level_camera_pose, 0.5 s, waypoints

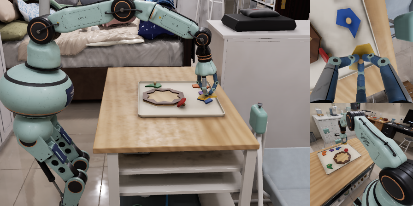R 239 578 1512, 14 99 1, 63 -9 -77, 9, tips 0 -14 144, 10 4 146, -12 5 145. Base. Camera 661, 0 39 92, 100 -1 0
R560645628514599501563491423009t500500500i500500500m500500500 B500500500

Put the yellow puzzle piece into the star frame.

R547642641512599508595491469000t500508496i484493491m515493491
